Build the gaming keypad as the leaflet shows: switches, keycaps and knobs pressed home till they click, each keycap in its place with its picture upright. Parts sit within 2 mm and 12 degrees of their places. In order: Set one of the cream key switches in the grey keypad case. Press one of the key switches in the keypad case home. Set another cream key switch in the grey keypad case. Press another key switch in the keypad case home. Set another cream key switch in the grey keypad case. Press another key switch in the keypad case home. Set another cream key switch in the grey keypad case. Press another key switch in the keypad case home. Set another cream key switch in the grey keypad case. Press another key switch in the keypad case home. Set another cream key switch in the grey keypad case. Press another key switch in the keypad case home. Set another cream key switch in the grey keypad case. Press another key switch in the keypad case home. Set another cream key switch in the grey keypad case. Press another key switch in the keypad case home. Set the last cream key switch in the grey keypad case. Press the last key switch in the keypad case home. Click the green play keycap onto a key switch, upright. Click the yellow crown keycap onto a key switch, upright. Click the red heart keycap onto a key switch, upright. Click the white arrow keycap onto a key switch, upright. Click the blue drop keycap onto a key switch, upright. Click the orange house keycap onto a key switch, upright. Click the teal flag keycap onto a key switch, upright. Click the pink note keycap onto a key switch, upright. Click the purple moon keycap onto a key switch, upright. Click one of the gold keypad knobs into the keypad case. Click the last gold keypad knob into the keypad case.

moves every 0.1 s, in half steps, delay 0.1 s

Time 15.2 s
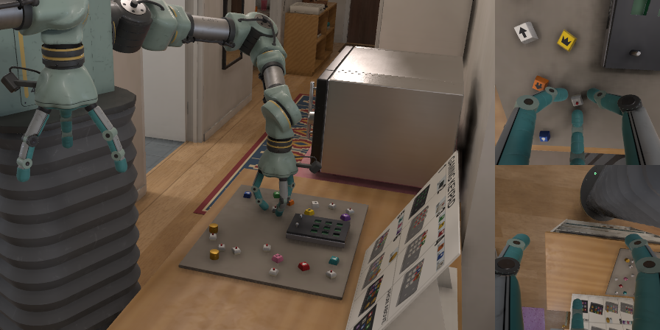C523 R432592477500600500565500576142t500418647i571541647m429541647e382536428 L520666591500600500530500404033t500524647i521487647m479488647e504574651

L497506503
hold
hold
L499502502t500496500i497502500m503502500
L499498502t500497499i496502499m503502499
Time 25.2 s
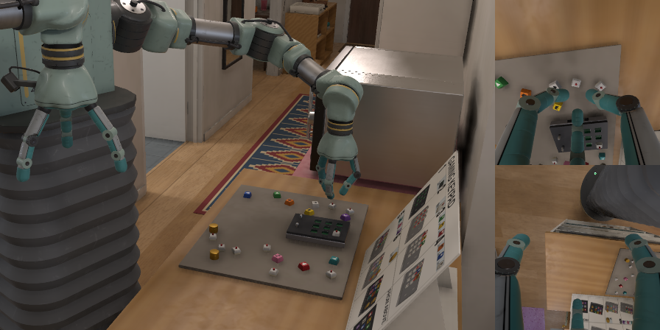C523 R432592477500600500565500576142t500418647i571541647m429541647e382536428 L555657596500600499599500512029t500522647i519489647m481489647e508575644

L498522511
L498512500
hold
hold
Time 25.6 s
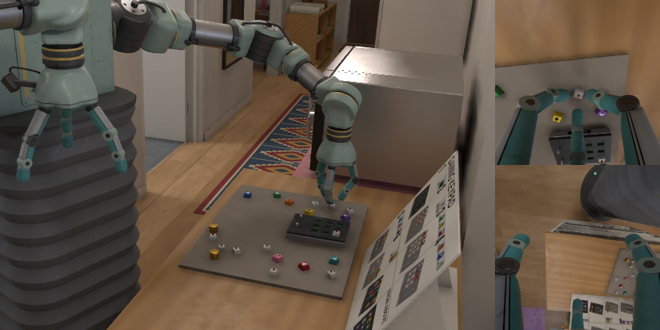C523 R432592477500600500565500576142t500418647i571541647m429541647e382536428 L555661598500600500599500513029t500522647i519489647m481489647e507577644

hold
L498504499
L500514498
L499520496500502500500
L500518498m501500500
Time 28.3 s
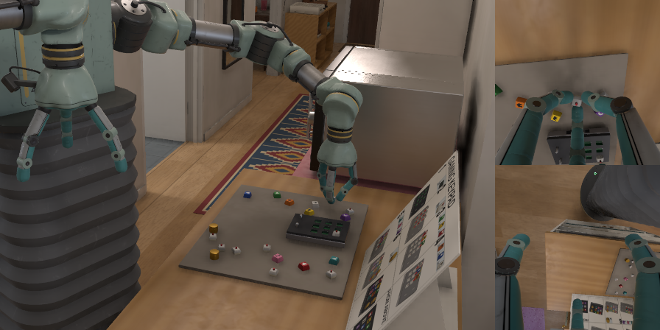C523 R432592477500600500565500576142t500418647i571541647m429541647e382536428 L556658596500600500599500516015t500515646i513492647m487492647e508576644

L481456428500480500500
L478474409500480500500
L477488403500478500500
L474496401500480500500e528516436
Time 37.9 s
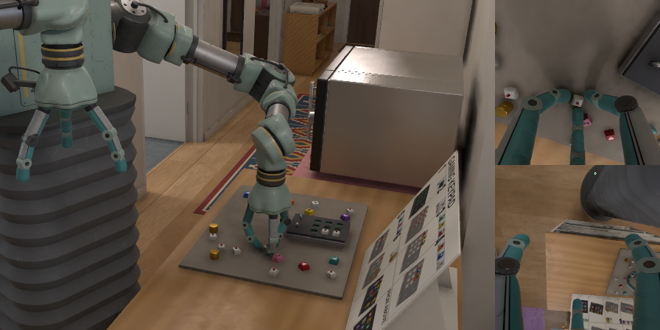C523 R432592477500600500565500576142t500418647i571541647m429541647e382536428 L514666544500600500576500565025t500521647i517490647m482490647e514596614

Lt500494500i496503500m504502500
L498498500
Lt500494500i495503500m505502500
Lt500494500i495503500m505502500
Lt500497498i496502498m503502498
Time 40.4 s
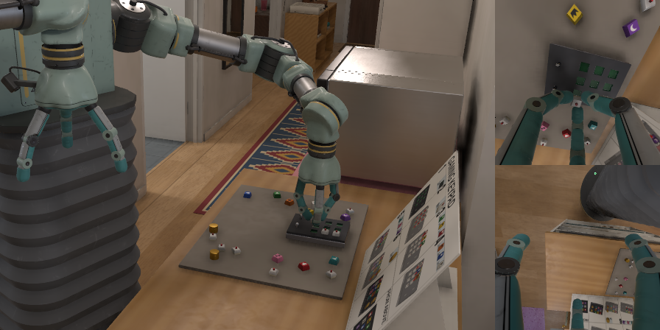C523 R432592477500600500565500576142t500418647i571541647m429541647e382536428 L541657560500600500588500547015t500515647i513492647m486492646e515584624

L498508499
L498504500
hold
hold
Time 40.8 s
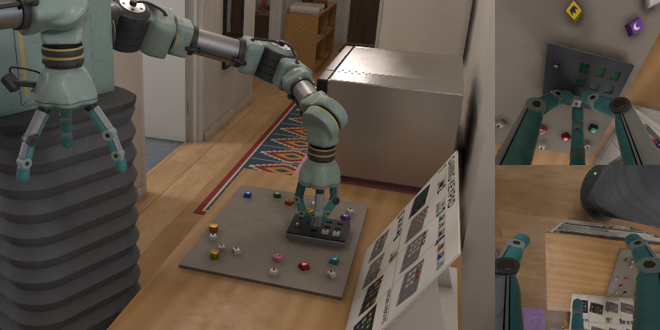C523 R432592477500600500565500576142t500418647i571541647m429541647e382536428 L541658560500600501588500547015t500515647i513492647m486492646e515585624

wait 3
L498500499
L498504499
L498506499
L498508499
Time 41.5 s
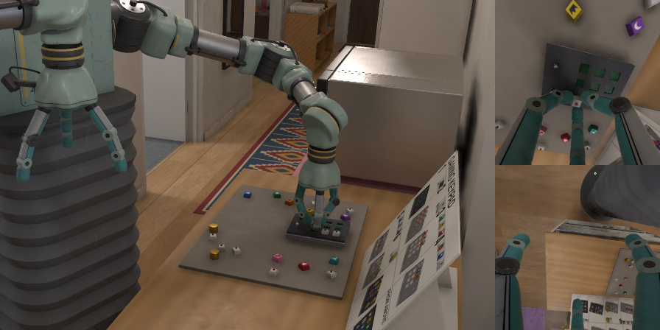C523 R432592477500600500565500576142t500418647i571541647m429541647e382536428 L541659560500600501588500547015t500515647i513492647m486492646e515585624

L498506499
L496504499t500496498i497503498m503503499
L496502501
L496502501
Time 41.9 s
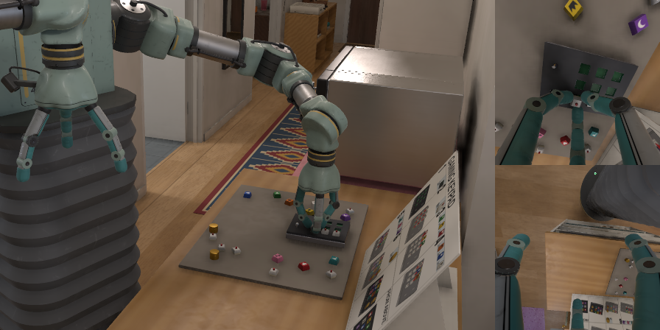C523 R432592477500600500565500576142t500418647i571541647m429541647e382536428 L541661559500600501588500547015t500515647i514492647m485492647e515586623

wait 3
L498500499t500493497i493505497m506505497
Lt500493496i493505496m507505496
hold
Lt500495497i495504497m505504497
Lt500498499i498501499m502501499
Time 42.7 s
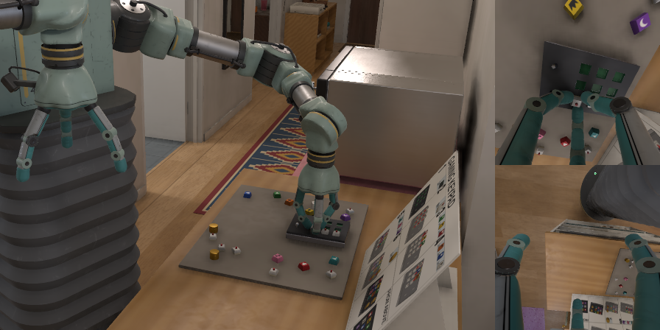C523 R432592477500600500565500576142t500418647i571541647m429541647e382536428 L541661559500600500588500547014t500515646i513493646m486492646e515586623

Lt500501500i501499500m499499500
Lt500502500i502499500m498499500
Lt500503500i503498500m497499500
Li502499500
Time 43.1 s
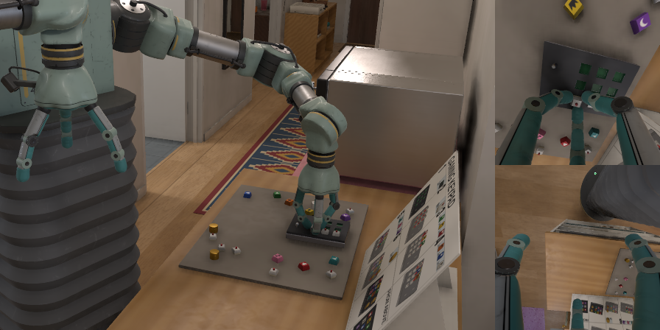C523 R432592477500600500565500576142t500418647i571541647m429541647e382536428 L541661559500600500588500547018t500516646i515492646m485492646e515586623

Lm498499501
L498494500
L498490500t500504501i504498501m496497501
L496482499i503498501m495497501
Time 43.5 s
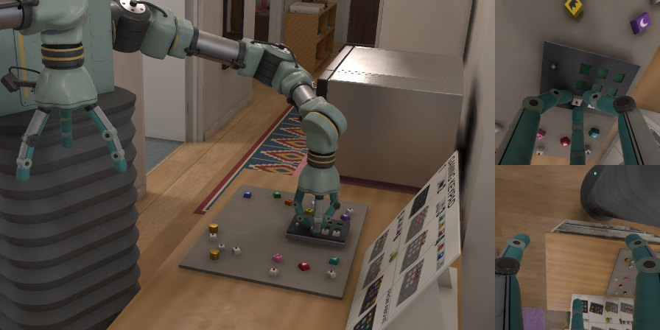C523 R432592477500600500565500576142t500418647i571541647m429541647e382536428 L541661559500600501588500547021t500518646i516491646m483491646e515586623

L494476499i502499500m498499500
L494480499m501500500
L496488499
hold
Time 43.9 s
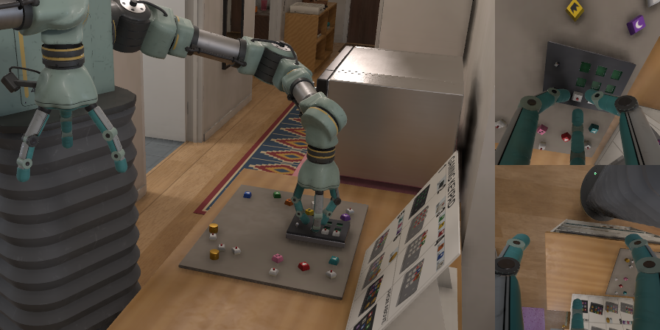C523 R432592477500600500565500576142t500418647i571541647m429541647e382536428 L541658559500600500588500547027t500521647i518490646m481489647e515585624

hold
hold
Lt500494500i496502501m505503500
L496500499
L496502499t500494500i496502500m505503500
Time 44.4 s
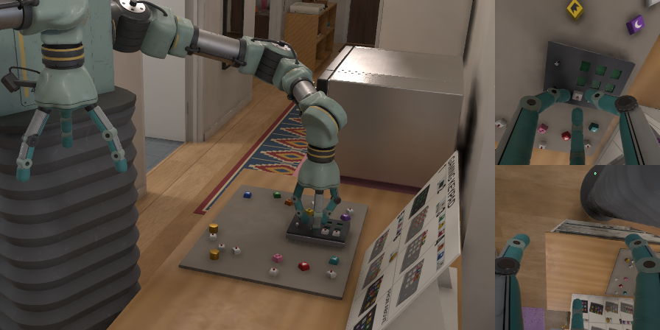C523 R432592477500600500565500576142t500418647i571541647m429541647e382536428 L541658559500600501588500547022t500518647i517490647m484491647e515585623

L496504499t500494500i494503500m505503500
L498506500t500494500i495503500m505503500
L498508500t500494500i495503500m505503500
L496508501t500494499i494503499m505503499
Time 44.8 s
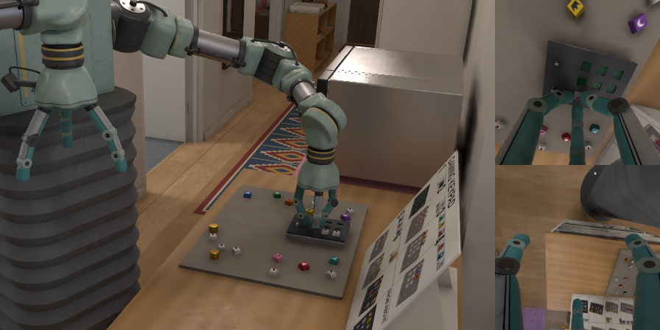C523 R432592477500600500565500576142t500418647i571541647m429541647e382536428 L541660559500600501588500547008t500511647i511493647m490494647e515586623

L496506501t500494499i494503499m505503499
Lt500498499i498501499m502501499
Lt500496498i494504496m506504496
Lt500494497i492505495m508505495
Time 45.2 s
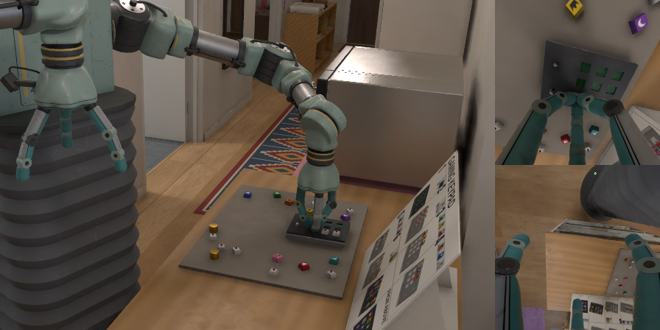C523 R432592477500600500565500576142t500418647i571541647m429541647e382536428 L541660559501600500588499547003t500508647i509494647m491495647e515586623

Li492505495
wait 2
L496496501
L494488499500498502500t500494497
L489474490498492500500t500499498i497502497m503502497
L482464476498488500500t500509500i507497500m494497500
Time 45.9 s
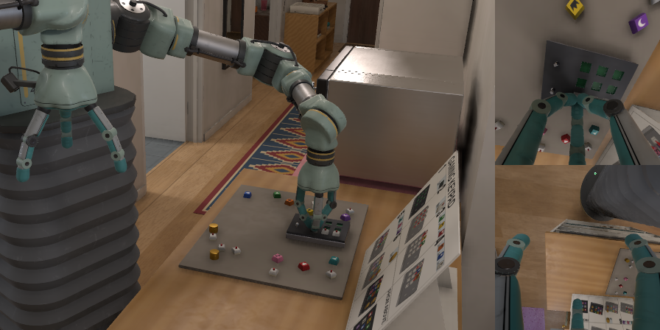C523 R432592477500600500565500576142t500418647i571541647m429541647e382536428 L541660559500600501588500547000t500507646i507495646m493495646e515586623

L468462452500482500500t500515501i512494501m488493501
L453470431500480500500t500513501i512494502m488493501
L443480417500478500500
L439490410500478500500
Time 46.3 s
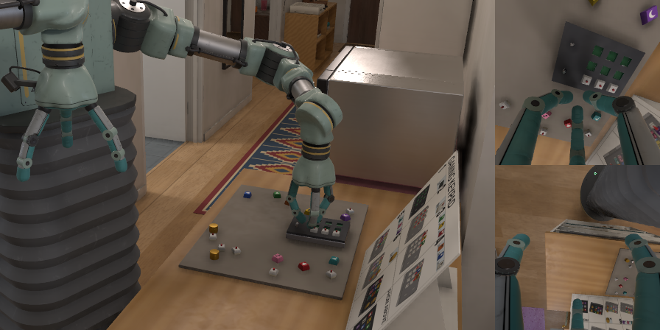C523 R432592477500600500565500576142t500418647i571541647m429541647e382536428 L535654549500600500582500557024t500521647i517490647m483490647e517586616

L439494408500478500500i501499500
L439496408500478500500
L441504409500478500500
L445514415500478500500
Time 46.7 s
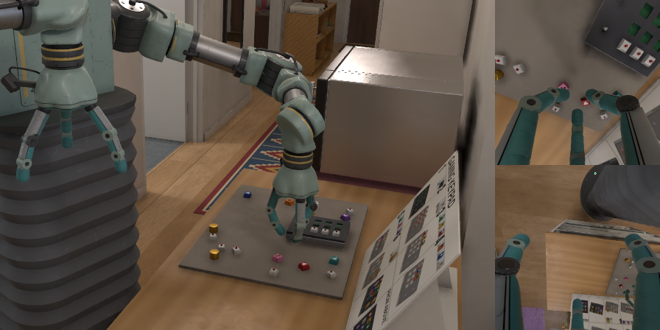C523 R432592477500600500565500576142t500418647i571541647m429541647e382536428 L525653535500600500574500567028t500522647i519489647m480489647e518589605

L456526435500480500500
L469532456500484500500
L485530479500488500500
L494524493
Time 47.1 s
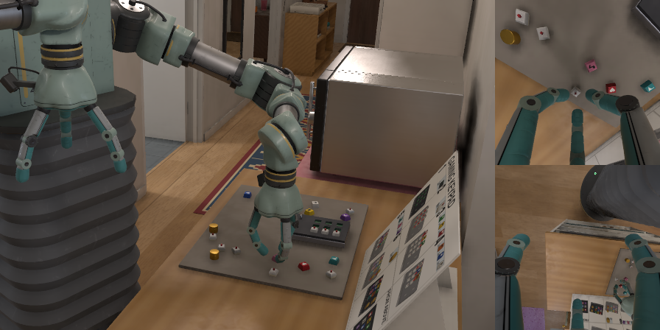C523 R432592477500600500565500576142t500418647i571541647m429541647e382536428 L516658521500600500564500577029t500522647i519489647m480489647e515596591

hold
hold
L499498502
hold
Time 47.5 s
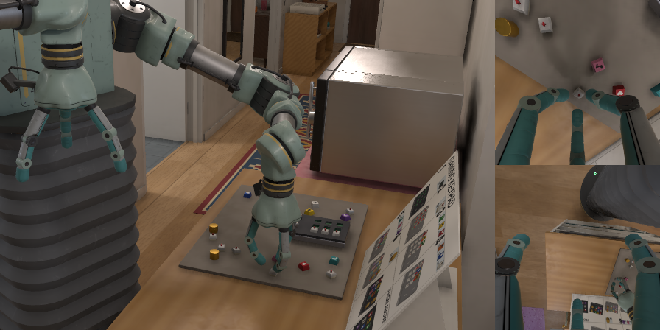C523 R432592477500600500565500576142t500418647i571541647m429541647e382536428 L516661520500600500563500578029t500522647i519489647m480489647e515597591

hold
L500506500500490500500
L502514500500484500500
L500520500500484500500
L500520500t500499500i499500500
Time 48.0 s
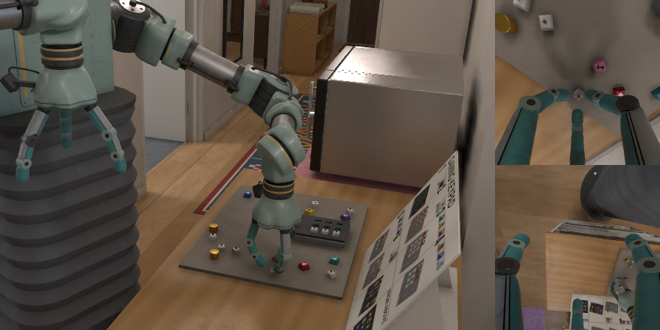C523 R432592477500600500565500576142t500418647i571541647m429541647e382536428 L517662520500600500559500581029t500522647i519489647m480489647e514598591

L498516500t500496498i495503498m504503498
L498510500t500499500i499501500m502501500
L498504500t500497499i496502498m504502499
hold
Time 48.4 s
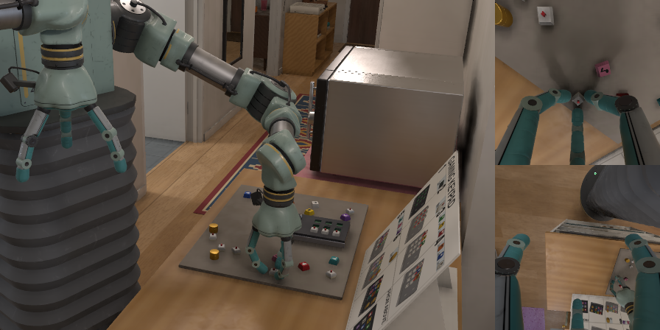C523 R432592477500600500565500576142t500418647i571541647m429541647e382536428 L517666520500600500556500583024t500520646i517490646m483490646e513600590

Lt500501501i501499501m499500501
Lt500498501i499501502m502501501
Lt500497501m503502501
L499498502t500495500i496503500
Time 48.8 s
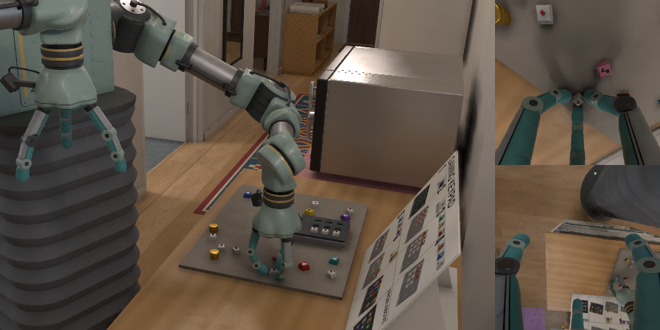C523 R432592477500600500565500576142t500418647i571541647m429541647e382536428 L517666520500600500556500583019t500517647i515491647m485491647e513600590

Lt500495500i495503500m505503500
Lt500499499i498501499m501501499
Lt500497498i495503497m505503497
hold
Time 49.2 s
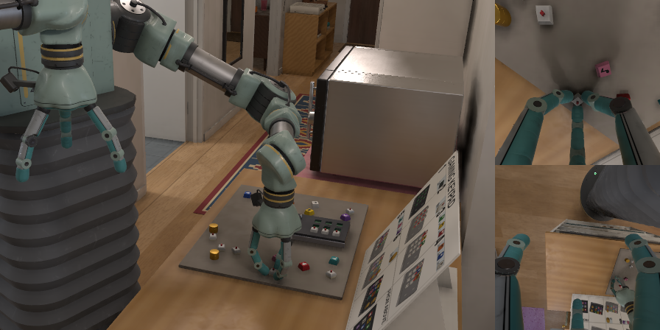C523 R432592477500600500565500576142t500418647i571541647m429541647e382536428 L517666520500600500556500583016t500516647i514492647m486492647e513600590

hold
Li496502498
hold
L498496500
L498492500
L498486500
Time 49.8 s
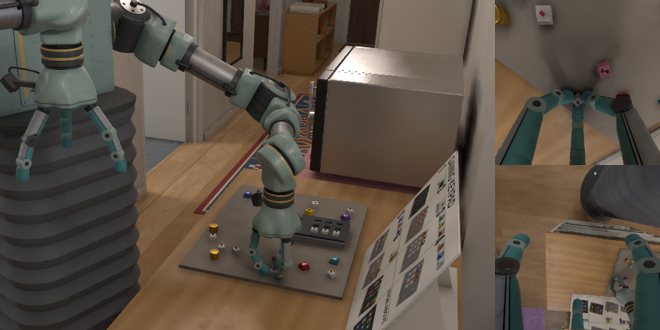C523 R432592477500600500565500576142t500418647i571541647m429541647e382536428 L517666520500600500556500583015t500515646i514493647m486492647e513600590

L499476502
L499468504
L507454513500498500500
L516446523500496500500
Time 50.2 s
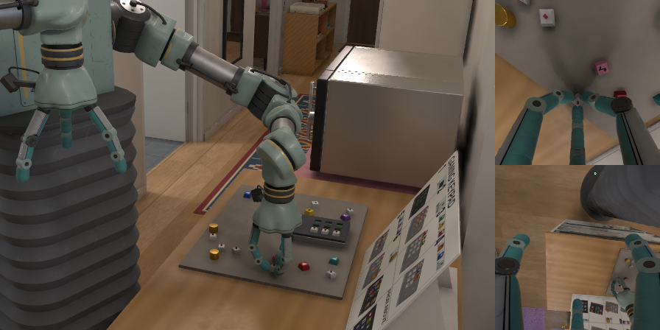C523 R432592477500600500565500576142t500418647i571541647m429541647e382536428 L517662520500600500556500583015t500515646i514493647m486492647e515597591

L537446543500494500500
L551458560500494500500
L565474575500494500500
L571490582500494500500
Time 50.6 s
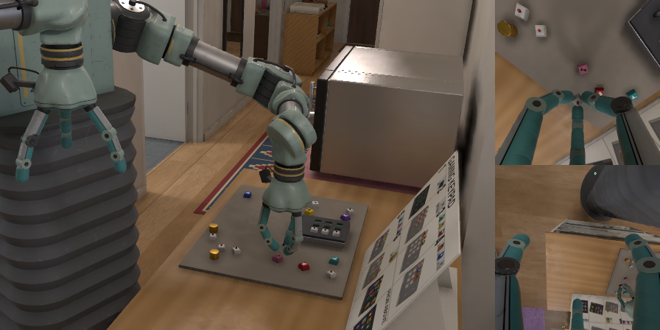C523 R432592477500600500565500576142t500418647i571541647m429541647e382536428 L524654528500600500553500585015t500515646i514493647m486492647e517591600

L573498583500494500500
L573500581500494500500
L571500582500494500500
L570498580500492498500
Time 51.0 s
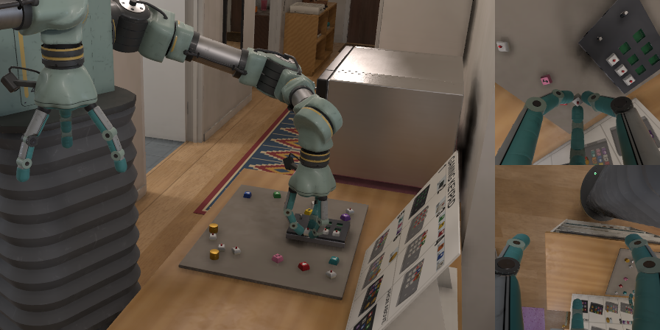C523 R432592477500600500565500576142t500418647i571541647m429541647e382536428 L538653543499600500550500587015t500515646i514493647m486492647e517588612

L568496578500492498500
L561498574501494498500
L547504559502494500500
L530510540
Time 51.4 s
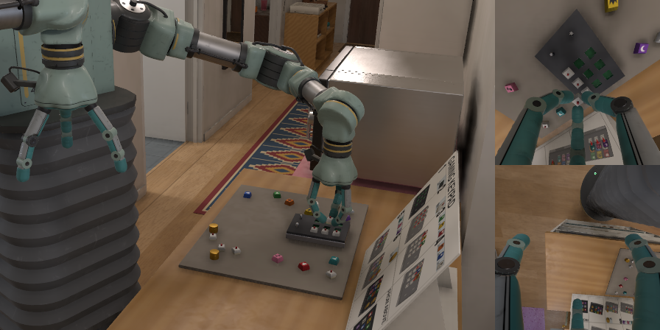C523 R432592477500600500565500576142t500418647i571541647m429541647e382536428 L551654558500600500546500589015t500515646i514493647m486492647e516586619

L515512521500496500500
L504514509
L498512500
L496510499
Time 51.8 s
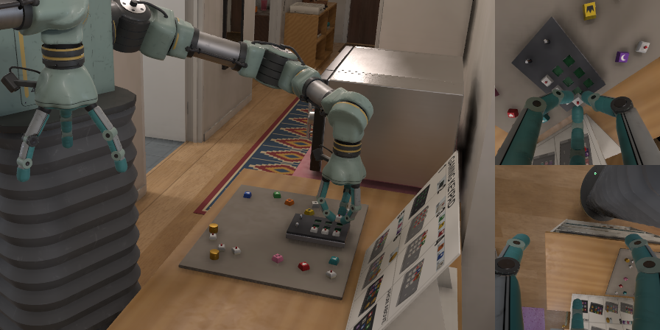C523 R432592477500600500565500576142t500418647i571541647m429541647e382536428 L555657562500600500544500590015t500515646i514493647m486492647e515587620

L496506499
L496504501
hold
hold
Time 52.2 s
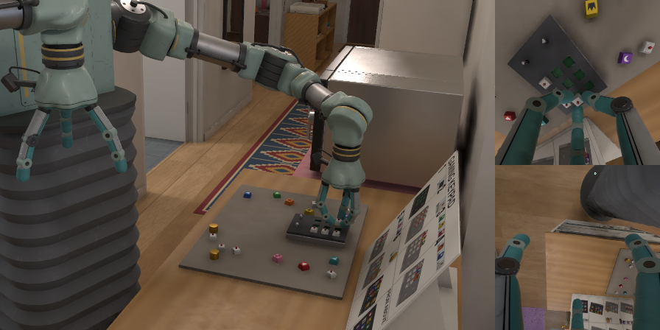C523 R432592477500600500565500576142t500418647i571541647m429541647e382536428 L554658562500600500544500590015t500515646i514493647m486492647e515588620

hold
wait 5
L498500499500496500500
L498502499500492500500
L498506499500492500500
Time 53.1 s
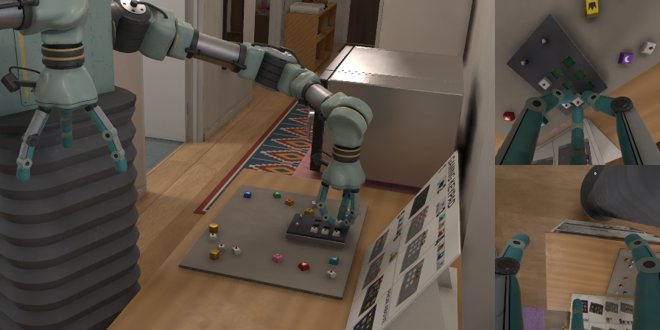C523 R432592477500600500565500576142t500418647i571541647m429541647e382536428 L554659561500600500542500591015t500515646i514493647m486492647e515588619

L498506500i496501498
L498506500
L498504500
L498502499
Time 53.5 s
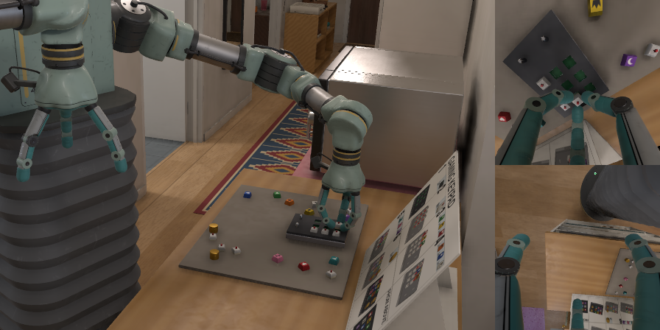C523 R432592477500600500565500576142t500418647i571541647m429541647e382536428 L555661561500600500540500592015t500515646i513492646m486492647e515589619

L496500499
hold
L496498501
hold
hold
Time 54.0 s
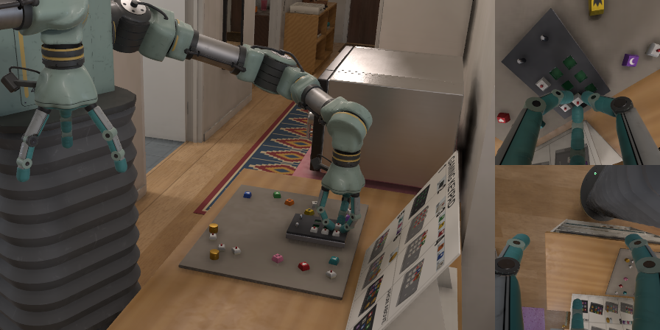C523 R432592477500600500565500576142t500418647i571541647m429541647e382536428 L555661561500600500540500591015t500515646i513492646m486492647e515590619

hold
L496498501t500495498i494502498m506504497
Lt500494498i492503497m508505496
L496500501t500494497i492504496m509505495
Lt500496498i494503497m507504497
Lt500499499i498501499m502501499
